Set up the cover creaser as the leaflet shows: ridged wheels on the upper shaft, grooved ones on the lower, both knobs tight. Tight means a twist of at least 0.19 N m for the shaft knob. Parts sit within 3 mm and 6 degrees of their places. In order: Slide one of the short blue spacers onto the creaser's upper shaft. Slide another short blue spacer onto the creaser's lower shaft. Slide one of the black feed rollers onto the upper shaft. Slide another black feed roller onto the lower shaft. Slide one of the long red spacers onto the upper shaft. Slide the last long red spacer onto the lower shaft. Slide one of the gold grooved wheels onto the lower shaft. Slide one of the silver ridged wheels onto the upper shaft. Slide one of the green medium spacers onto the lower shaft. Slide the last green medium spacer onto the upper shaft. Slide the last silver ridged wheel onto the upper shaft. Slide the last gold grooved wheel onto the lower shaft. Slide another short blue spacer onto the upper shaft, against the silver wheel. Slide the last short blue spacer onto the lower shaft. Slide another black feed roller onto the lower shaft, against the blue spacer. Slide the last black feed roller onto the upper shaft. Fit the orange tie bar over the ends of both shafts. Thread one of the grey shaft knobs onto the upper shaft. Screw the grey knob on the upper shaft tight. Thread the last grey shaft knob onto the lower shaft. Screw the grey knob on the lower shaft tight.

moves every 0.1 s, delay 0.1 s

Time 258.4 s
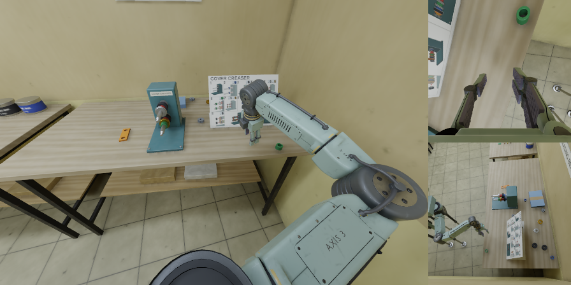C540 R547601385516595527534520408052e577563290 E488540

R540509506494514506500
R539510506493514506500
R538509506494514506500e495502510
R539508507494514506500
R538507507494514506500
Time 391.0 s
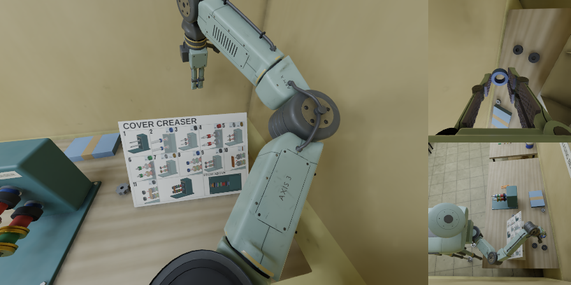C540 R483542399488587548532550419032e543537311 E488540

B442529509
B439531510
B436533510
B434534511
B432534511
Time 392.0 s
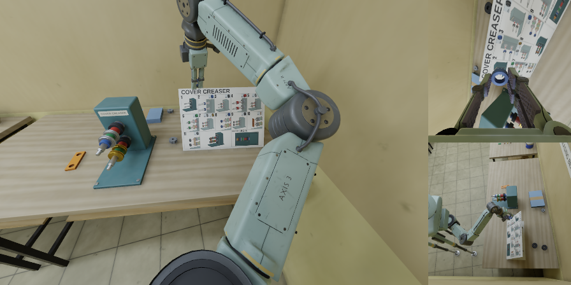C540 R483542399488587549532550419032e543537311 E488540

B444528509
B450525508
B456523507
B461520506
B468517506
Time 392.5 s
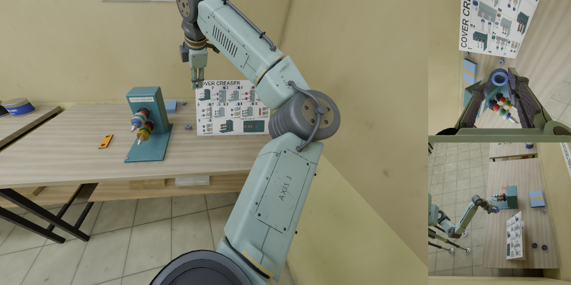C540 R483542399488587548532550419032e544537314 E488540

B476512505
B483508503
B490505501
hold
hold
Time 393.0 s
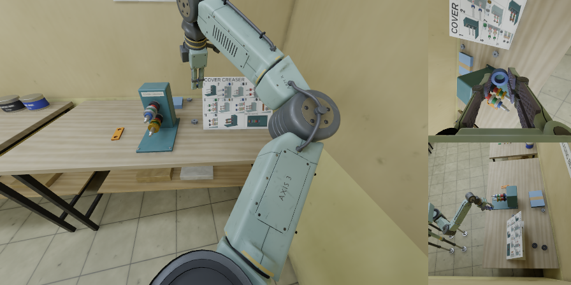C540 R483542399488587549532550419032e544537315 E488540

hold
hold
hold
hold
hold
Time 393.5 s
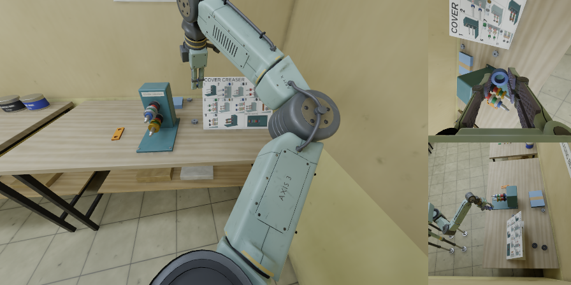C540 R483542399488587548532550419032e544537314 E488540

hold
R497505497502498498500e502507503
R493510495504497495500e504514506
R487517491507495491500
R483520489509494489500
R481523487510493488500
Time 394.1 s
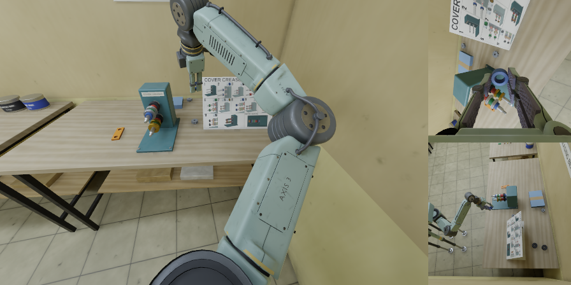C540 R479547396492584554541552425032e546541315 E488540

R481524488509492488500
R482523489509492489500e502513505
R482522488509492489500e500515508
R481523488509493488500
R480524488510493488500
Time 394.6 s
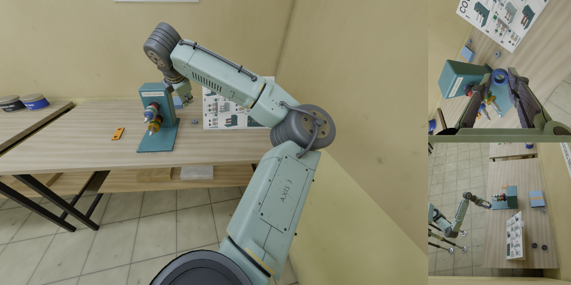C540 R470559390501574568561553441032e547546317 E488540

R480523488510492488500
R481523489509492488500
R481523489509493488500
R481523488509493489500e490505508
R480524487510492488500e489512512
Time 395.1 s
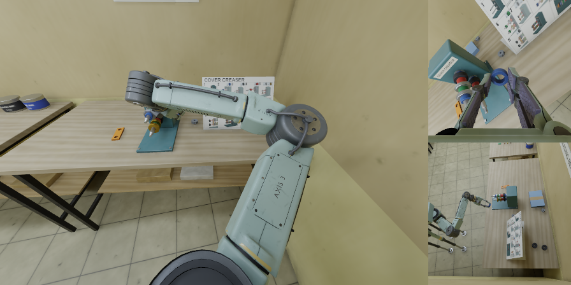C540 R460571384506560580578547459032e544546319 E488540

R480524487509492488500
R480524486510493488500
R481522486510493488500
R481522488510492488500
R481523489509492488500
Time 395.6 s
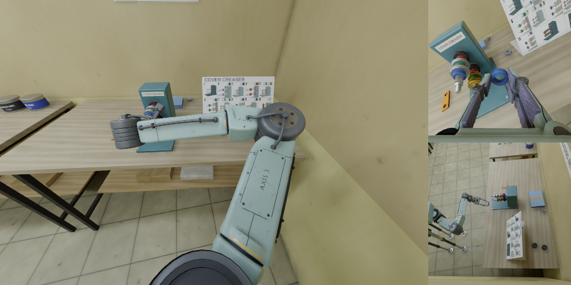C540 R450582378506543590591534478032e535547325 E488540

R480523489509492488500
R479523489509493488500
R477522492510493489500
R474521496510493489500
R470519500509492488500
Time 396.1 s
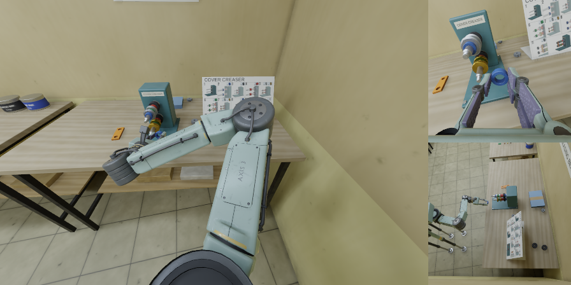C540 R437595373500524597599515497032e520547330 E488540

R469517502509493488500
R475513503507494491500
R484509502504496495500
R493504501502498498500
hold
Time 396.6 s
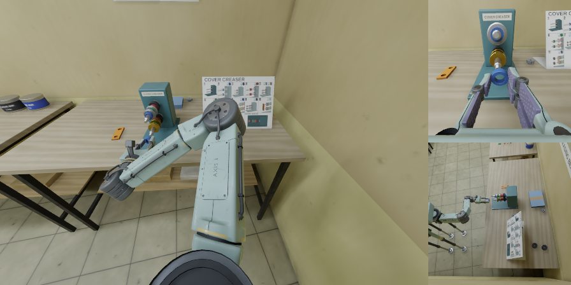C540 R427601374494515599600501506032e507549334 E488540

R499500500
hold
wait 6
R500500501500500499500
R500500504
R500500506
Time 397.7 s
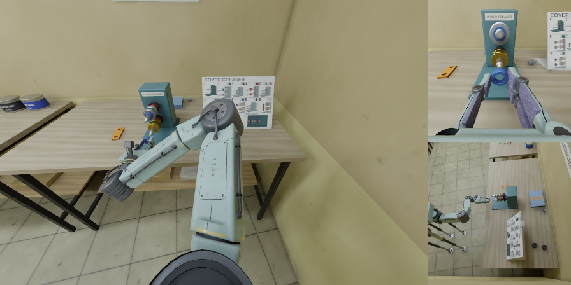C540 R426601374494514599600500506032e507549334 E488540

R500500506
R500500506
R500500506
R500500506
R500500506500499500500
